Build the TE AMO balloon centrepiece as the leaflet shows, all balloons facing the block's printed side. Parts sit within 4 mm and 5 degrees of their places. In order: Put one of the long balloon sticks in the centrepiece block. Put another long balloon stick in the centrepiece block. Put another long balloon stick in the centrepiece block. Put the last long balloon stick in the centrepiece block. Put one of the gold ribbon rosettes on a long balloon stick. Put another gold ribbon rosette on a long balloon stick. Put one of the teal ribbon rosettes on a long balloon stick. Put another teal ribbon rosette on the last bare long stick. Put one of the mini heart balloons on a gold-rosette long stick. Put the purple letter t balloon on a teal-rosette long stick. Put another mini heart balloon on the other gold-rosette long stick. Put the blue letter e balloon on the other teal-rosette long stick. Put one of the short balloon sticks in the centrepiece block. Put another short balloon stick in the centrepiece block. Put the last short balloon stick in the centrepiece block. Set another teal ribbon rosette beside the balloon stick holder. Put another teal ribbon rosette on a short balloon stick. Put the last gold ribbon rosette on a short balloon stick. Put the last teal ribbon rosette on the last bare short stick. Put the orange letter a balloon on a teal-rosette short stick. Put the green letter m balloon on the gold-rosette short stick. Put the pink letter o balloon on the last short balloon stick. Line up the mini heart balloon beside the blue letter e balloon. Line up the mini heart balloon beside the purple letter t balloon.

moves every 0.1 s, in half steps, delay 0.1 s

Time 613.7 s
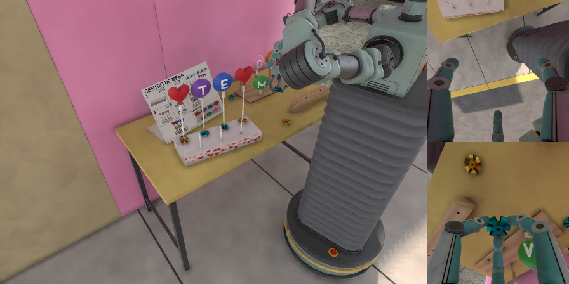C542 R584714595500600500430500571037t500475646i523514646m477514646e643619611 L565613466499600500567501574142t500582647i571459647m429459647e551581403

R478498473 B499486500
R478498473 B499486500
R478498473 B499487500
R478498475 B499487500
R478496475 B499487500
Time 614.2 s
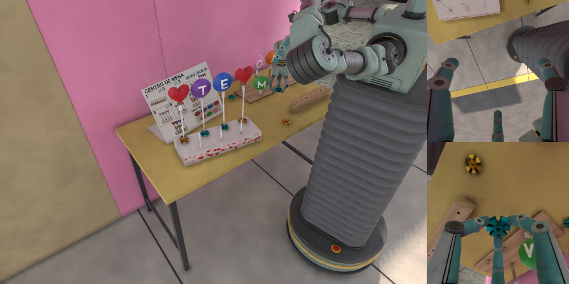C542 R584714595500600500430500571037t500475646i523514646m477514646e643620612 L570613471499600500567501574142t500582647i571459647m429459647e557581408

R478496475 B499487500
R480496477 B500488500
R480498477 B500489499
R481498479 B499489500
R482498477 B499489500
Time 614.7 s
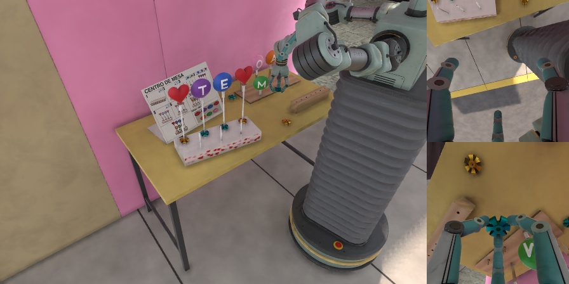C542 R584714595500600500430500571037t500475646i523514646m477514646e644621613 L575613477499600499567501574142t500582647i571459647m429459647e562581414

R485496479 B499489500
R485496481 B499490500
R485498481 B499490500
R485498483 B500491500
R485498483 B500491500
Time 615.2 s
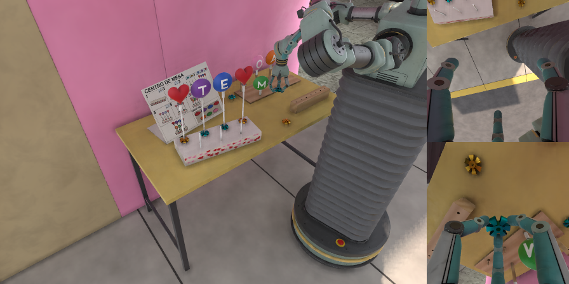C542 R584714595500600500430500571037t500475646i523514646m477514646e644622613 L579613480499600500567501574142t500582647i571459647m429459647e566581417

R485498485 B500491500
R487496485 B499492500
R491496485 B499493500
R491496485 B499493500
R491496487 B500493500
